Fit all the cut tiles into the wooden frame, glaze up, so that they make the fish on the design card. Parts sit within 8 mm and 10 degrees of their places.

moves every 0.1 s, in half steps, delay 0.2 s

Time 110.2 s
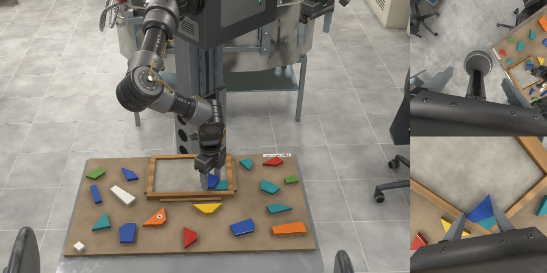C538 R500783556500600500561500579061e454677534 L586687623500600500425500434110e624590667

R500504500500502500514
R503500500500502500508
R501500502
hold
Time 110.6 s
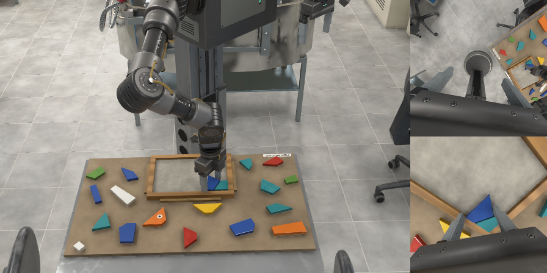C538 R500785555500600500561500579075e455678535 L586687623500600500425500434110e624590667

hold
R500500500
R500494500
R500486500
R506480498500496500500
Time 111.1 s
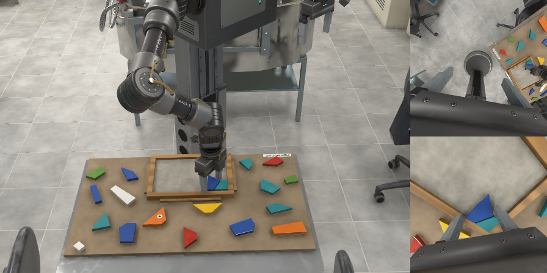C538 R500785555500600500561500579069e455678535 L586687623500600500425500434110e624590667

R515480492498492501500
R534484484498482501482
R557488474500472500500
R577490464500460500500
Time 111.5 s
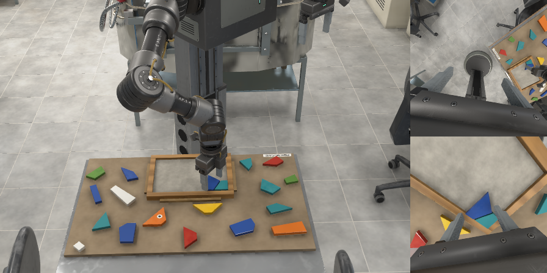C538 R502781554500600500558500581069e457676534 L586687623500600500425500434110e624590667

R594494455500454500500e588488491
R602496453500448500500
R605498450500448500500
R604502451500446500500
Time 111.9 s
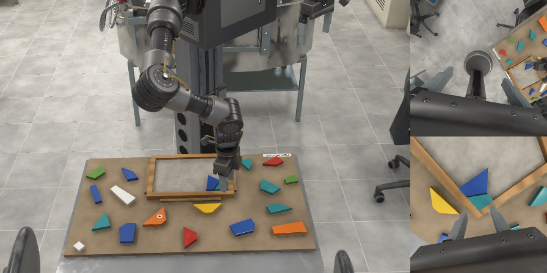C538 R515780548500600500538500593051e468675532 L586687623500600500425500434110e624590667

R605504450500446500500
R598506454500450500500e601496518
R591506458499454498500e595496520
R570506468497464500500
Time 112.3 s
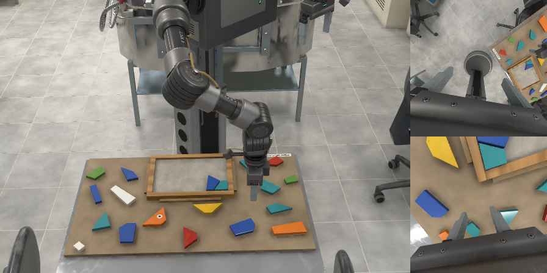C538 R539780537500600501497499600051e493674534 L586687623500600500425500434110e624590666

R547506477497476500500
R526502488499486498500
R509502495
hold
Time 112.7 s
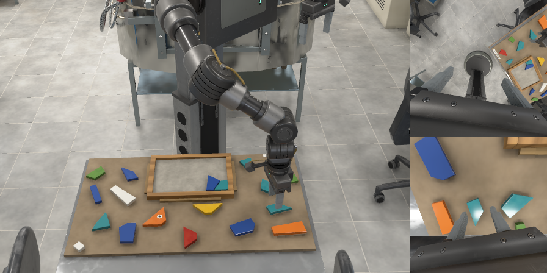C538 R551781531500600500476500597051e503674537 L587687623500600500425500434110e624590667

hold
hold
R500514500
R500526500
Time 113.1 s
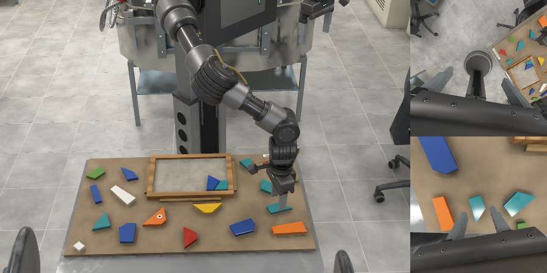C538 R552782530500600500474500596051e504674538 L586687623500600500425500434110e624590667

R497532500
R500524500
R500516500
R501506502500500500460
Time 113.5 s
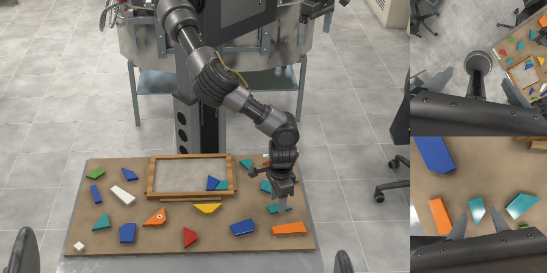C538 R552786530500600500474500596051e505677539 L587687623500600500425500434110e624590667

R500500500500500500460
R500498500500500500460
R500500500500500500462
R500500500
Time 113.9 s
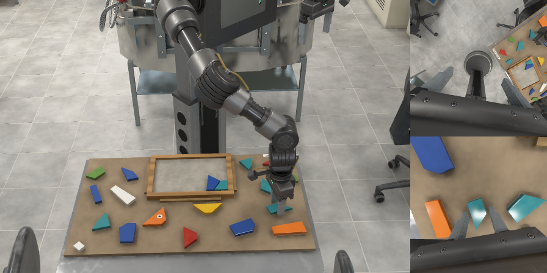C538 R552788530500600500474500597038e506679540 L586687623500600500425500434110e624590667

hold
R500498500
R500486500
R498472501500498500500
R488462505500492500500
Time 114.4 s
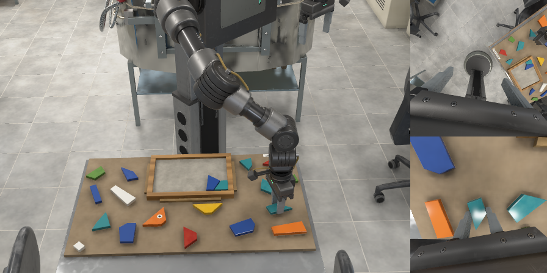C538 R552788530500600500474500597033e506679540 L586687623500600500425500434110e624590667

R472460514500484500500
R446464523500470500500
R421470535500456500500e434458473
R399480543500444500500
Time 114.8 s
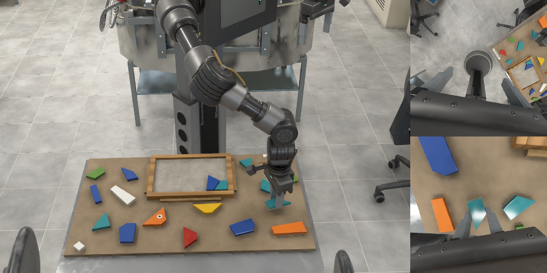C538 R550781531500600500469500595033e502674537 L587687623500600500425500434110e624590667

R386488549501436502500e402482480
R377496554501432502500e392500486
R379500553501430502500e391502492
R377504554501430502500e388510500
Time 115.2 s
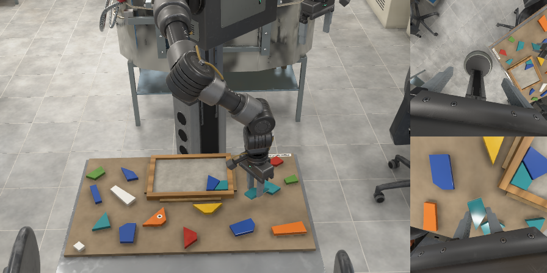C538 R532777539500600500437500578033e485667532 L586687623500600500425500434110e624590667

R383506552500432500500
R391508548500438500500e394516513
R407510542500446500500e404520518
R430508530501460502500
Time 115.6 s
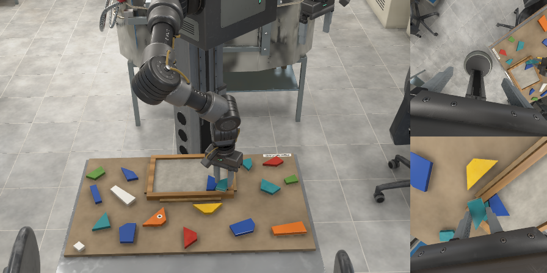C538 R508777550500600500408500540033e463669532 L586687623500600500425500434110e624590667

R458506519501476502500
R481504509500488500500
R495502504500496500500
R500500500
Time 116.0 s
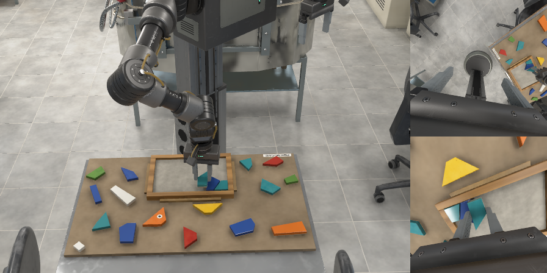C538 R493779556500600500401500512033e449672534 L586687623500600500425500434110e624590667

hold
hold
R500504500
R500508500
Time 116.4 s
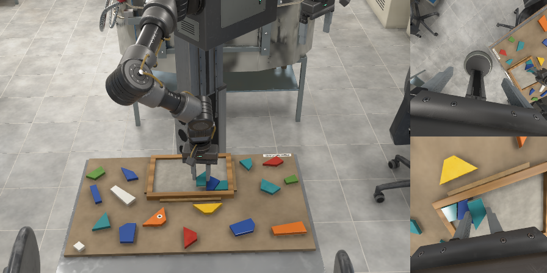C538 R492779557500600500400500510033e448672535 L587687623500600500425500434110e624590667

R500514500
R500516500
R503514500
R504510499
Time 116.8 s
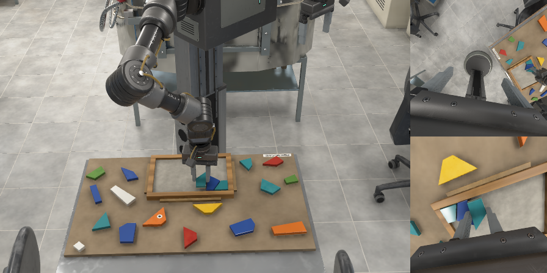C538 R492781556500600500401500510033e448673535 L586687623500600500425500434110e624590667

R504506499
R503502500500500500514
R500500500500500500508
R500500500
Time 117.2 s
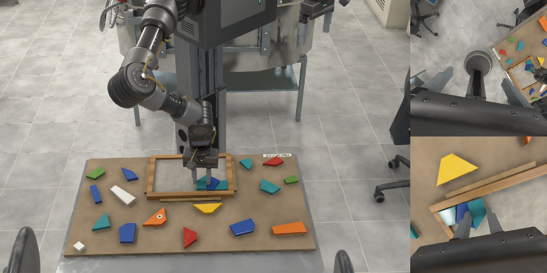C538 R493783556500600500401500510033e449674535 L586687623500600500425500434110e624590667

hold
hold
hold
hold
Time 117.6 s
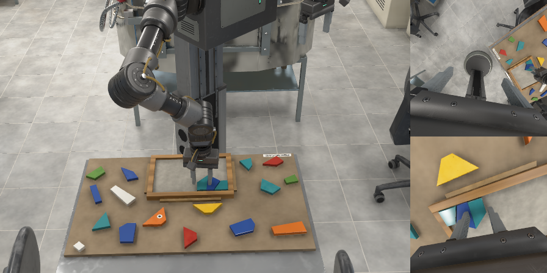C538 R493783556500600500401500510041e449674535 L586687623500600500425500434110e624590667

R500492500
R503486500
R513482502500498500500
R527484503500496500517
R555486505500492500500
R582490505500490500500
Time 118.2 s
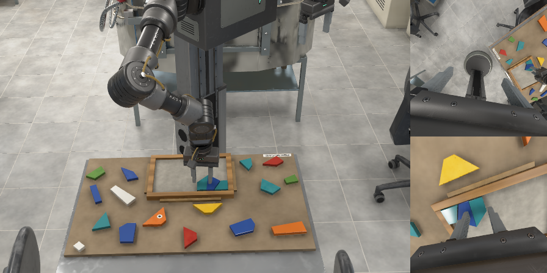C538 R493781556500600500400500510041e450673535 L586687623500600500425500434110e624590667

R606494508500488500500e614502487
R618496510500486500500
R624496511500484500500
R625498512500484500500
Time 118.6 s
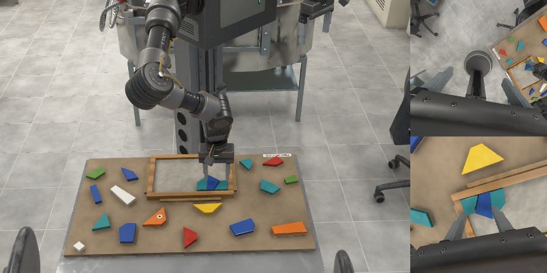C538 R508779557500600500400500503058e464674532 L586687623500600500425500434110e624590667

R625500512500484500500
R625502512500484500500
R625502512499482498500
R624504511499484498500e612502540
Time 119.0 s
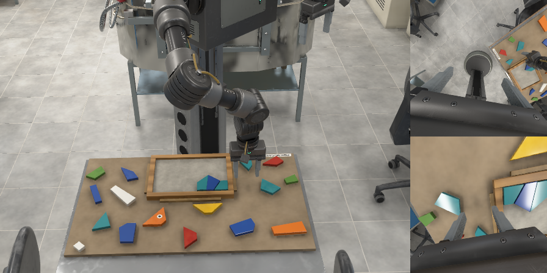C538 R533779559500600501400500492058e489675534 L587687623500600500425500434110e624590667

R613508510500486500500
R597510508500488500500
R570510507499490498500
R544506504499494498500
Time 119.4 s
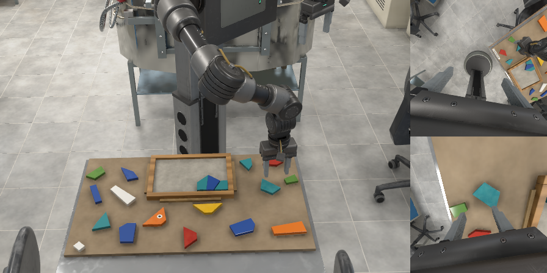C538 R557780561500600500402500481058e511676541 L587687623500600500425500434110e624590666

R520502501
hold
R500500500
hold
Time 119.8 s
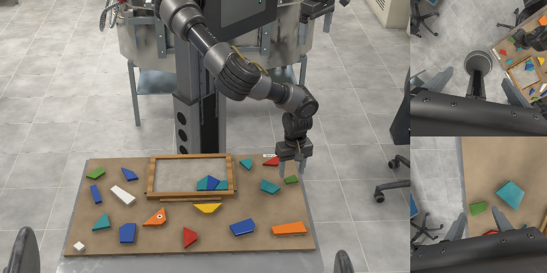C538 R567782563500600500403500477058e520677546 L587687623500600500425500434110e624590666

hold
R500514500
R498526501500498500500
R498530501
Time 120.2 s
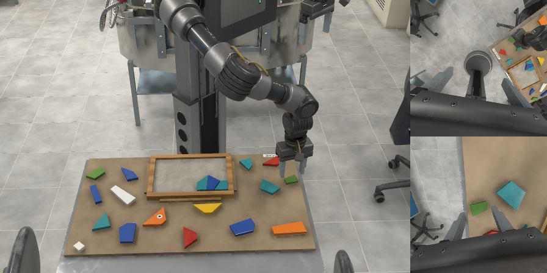C538 R568782562500600500403500477058e520677546 L587687623500600500425500434110e624590666

R500524500
R500516500
R500508500500500500460
R500500500500500500460
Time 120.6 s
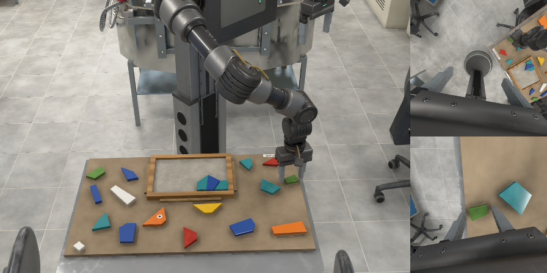C538 R567787563500600500403500476058e520681548 L586687623500600500425500434110e624590666

R500498500500500500460
R500498500500500500460
R500500500500500500490
R501500502500500500490
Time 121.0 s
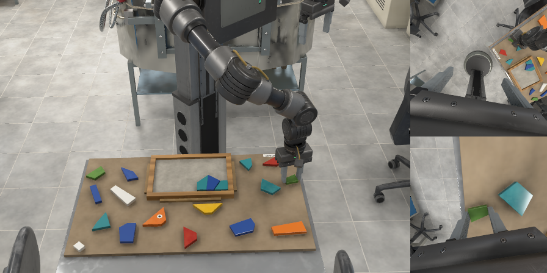C538 R567788562500600500403500476041e521681548 L586687623500600500425500434110e624590666

R500498503500500500490
R498486501
R497472500
R490462504500492500500
R474462510500482500500
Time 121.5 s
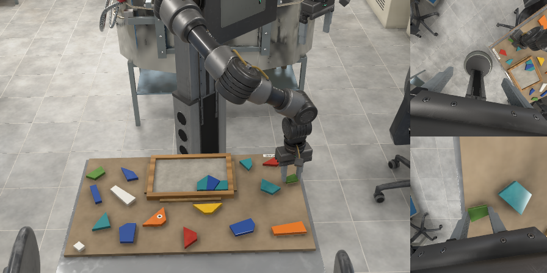C538 R567786563500600500403500476041e520681548 L587687623500600500425500434110e624590666

R449464521500466500500
R424472529500452500500e459466469
R403480538500438500500
R389488544501428502500
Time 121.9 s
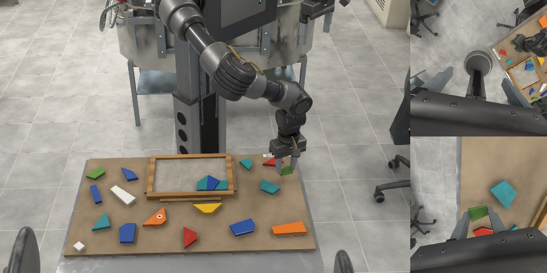C538 R560779565500600500408500460041e516676544 L587687623500600500425500434110e624590666

R384496546501424502500
R384500546501424502500
R385504548501422502500e434526483
R386506547500424500500
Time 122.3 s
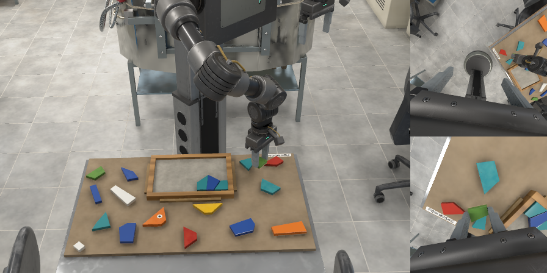C538 R539777574500600500438500422041e506671538 L586687623500600500425500434110e624590667

R394510543500430500500e432542493
R410510537500440500500e436544497
R436508527500456500500
R459506517500472500500
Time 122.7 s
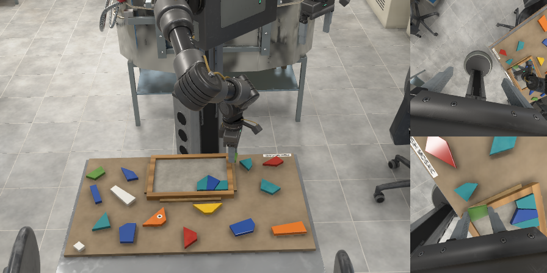C538 R517778583500600500484500401041e493677535 L586687623500600500425500434110e624590667

R481504509
hold
R500500500
hold
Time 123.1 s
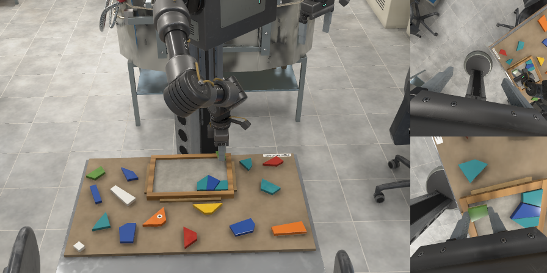C538 R510779586500600500501500400041e486682535 L586687623500600500425500434110e624590667

hold
R500504500
R500510500
R500516500
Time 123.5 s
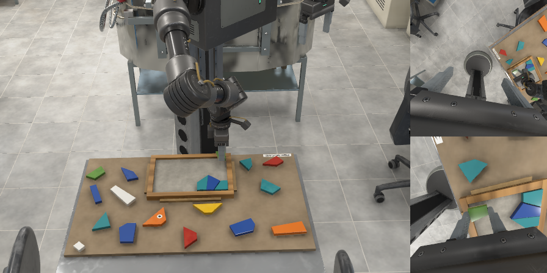C538 R509779586500600500501500400041e486682535 L586687623500600500425500434110e624590667

R500518500
R501518502
R503518503
R503512503
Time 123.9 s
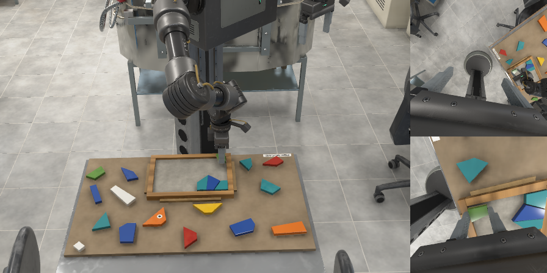C538 R509782586500600500501500400041e485684536 L587687623500600500425500434110e624590667

R500506503500500500514
R498502501500500500508
hold
R500500500
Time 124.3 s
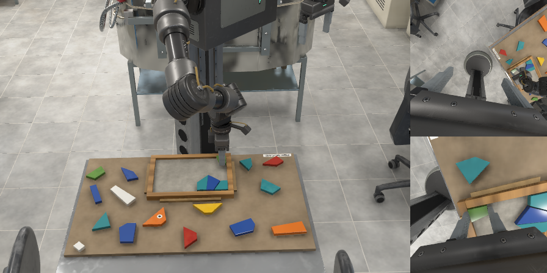C538 R510785586500600500501500400045e485686536 L586687623500600500425500434110e624590667

hold
hold
R500498500
R500490500
R501482502500498500500
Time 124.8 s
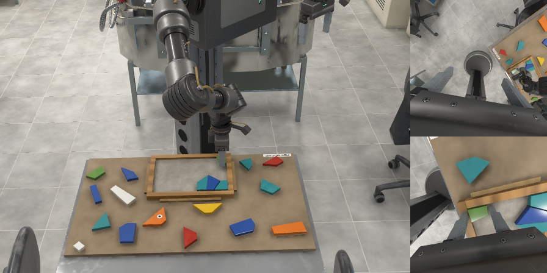C538 R510785586500600500501500400049e485686536 L586687623500600500425500434110e624590667

R511480501500494500500
R527482500500490500503
R552486499500480500500
R575490501498472501500
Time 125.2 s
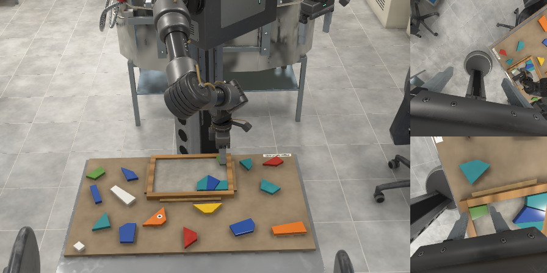C538 R511782586501600500503500400049e486685536 L586687623500600500425500434110e624590667

R598494499498462501500
R609496500500458500500
R615500500500456500500e586480525
R615502500500456500500
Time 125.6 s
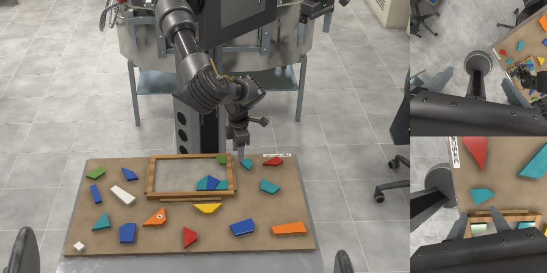C538 R530780586500600500528500404052e503681539 L587687623500600500425500434110e624590667

R605506498500458500500
R592508499500464500500
R567508500500474500500
R543504500502484499500
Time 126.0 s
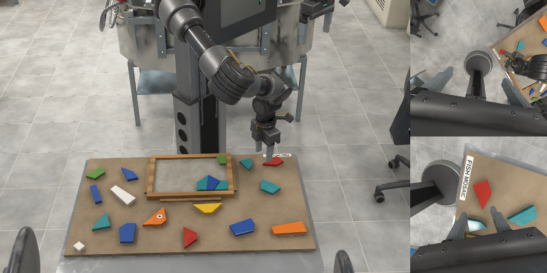C538 R551781586499600500554500416052e518679546 L587687623500600500425500434110e624590666

R518502500500492497500
hold
hold
R499500498
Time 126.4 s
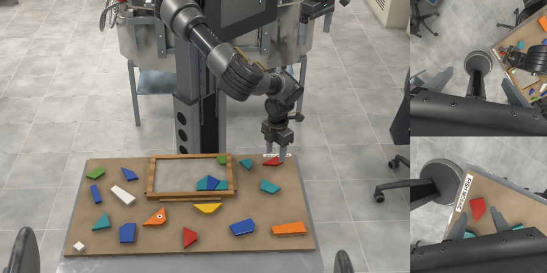C538 R556782586500600500560500420052e522679548 L587687623500600500425500434110e624590667

hold
R500508500
R500520500
R497528500
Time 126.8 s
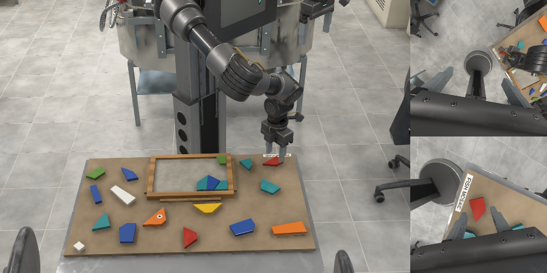C538 R556782586501600500560500420052e522679548 L586687623500600500425500434110e624590667

R499526498
R500520500
R500512500
R500504500500500500460
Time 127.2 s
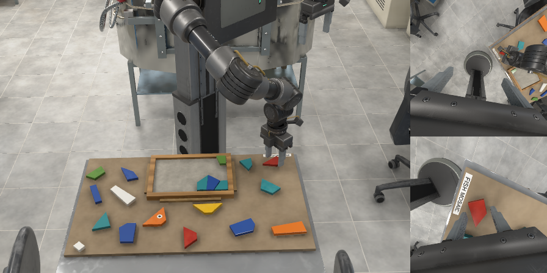C538 R556787586500600500560500420052e521682549 L586687623500600500425500434110e624590667

R500500500500500500460
R500500500500500500460
R500500500500500500465
hold
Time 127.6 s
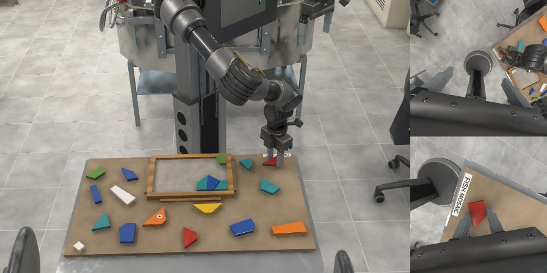C538 R556788586500600500560500420035e521683549 L587687623500600500425500434110e624590667

hold
R498492501
R498478501
R495466497500502500500
R482462492500506500500
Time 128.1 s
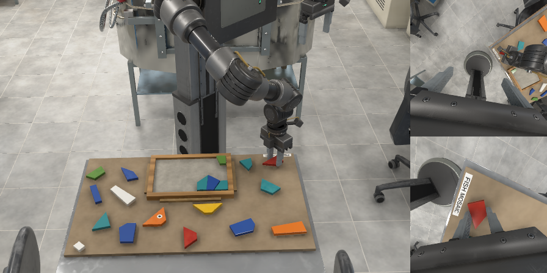C538 R556787586500600500560500420034e521683549 L587687623500600500425500434110e624590667

R459462483500510500500
R431466470500516500500
R405476458501522502500
R387486450501528502500e397480452
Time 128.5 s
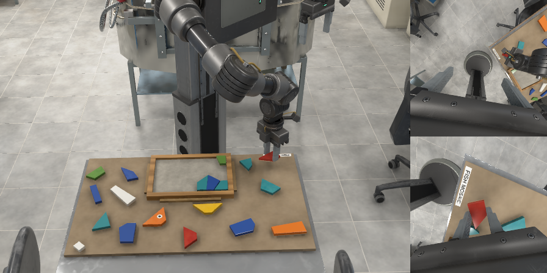C538 R551779583501600500556499417034e518678545 L587687623500600500425500434110e624590667

R377492445500530500500e379484457
R375496445500530500500
R372500448500530500500
R373502447501530502500
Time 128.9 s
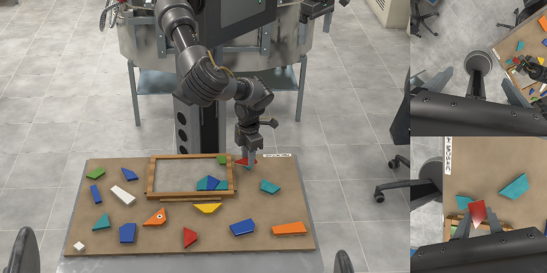C538 R529777573500600500539500408034e498674536 L586687622500600500425500434110e624590667

R373504447500530500500
R376504447500530500500e338492512
R380506448498530501500e343494524
R392508453498526501500e366490530
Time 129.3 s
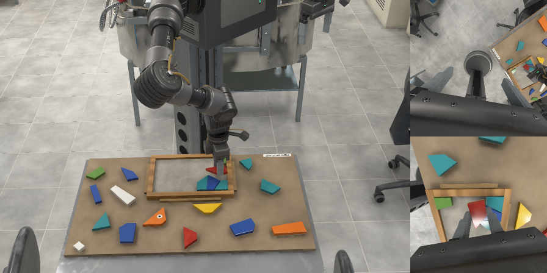C538 R500777561500600500517500401034e458672533 L586687623500600500425500434110e624590667

R414510463500520500500
R442508476500514500500
R468504485500508500500
hold
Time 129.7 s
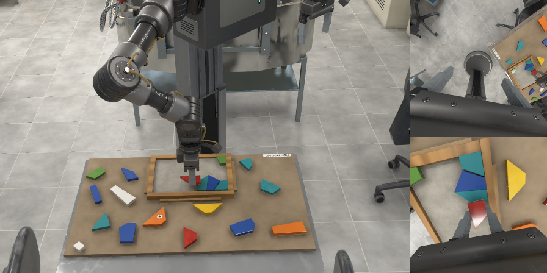C538 R483779554500600500503500400034e440671537 L586687623500600500425500434110e624590666

hold
hold
hold
R501504502
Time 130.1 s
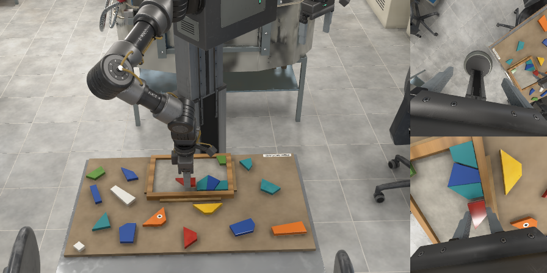C538 R481779553500600500501500400034e435670539 L587687623500600500425500434110e624590666

R501510502
R500514500
R500516500
R502518499
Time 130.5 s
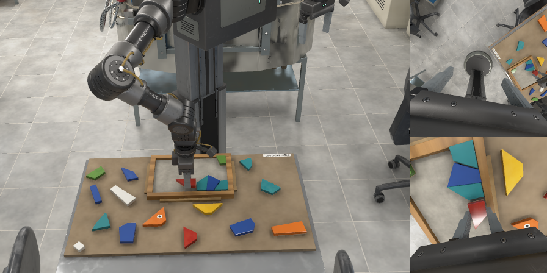C538 R481781553500600500501500400034e436670539 L586687623500600500425500434110e624590666

R503518497
R503512497
R504506499500500500514
R503502500500500500508
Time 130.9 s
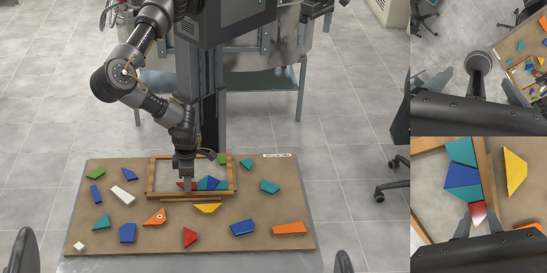C538 R481784553500600500501500400034e437672539 L586687623500600500425500434110e624590666

hold
hold
R500498500
R500490500
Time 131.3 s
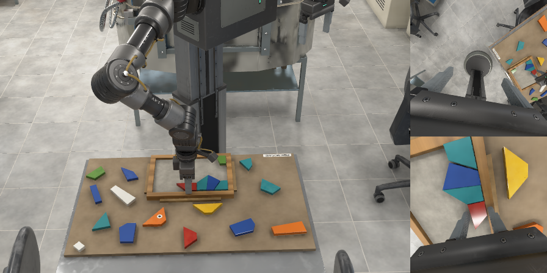C538 R482785553500600500501500400042e438673538 L586687623500600500425500434110e624590666

R503480500500502500500
R514478501500510500500
R528482502500522500539
R559486501500544500500
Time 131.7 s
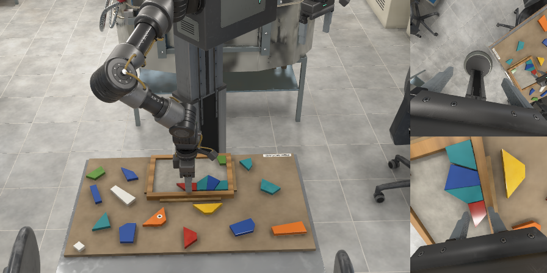C538 R482782553500600500500500400042e437672538 L586687623500600500425500434110e624590666

R589490501500566500500e587508474
R615492500500586500500
R629496501501596502500
R637498505500602500500
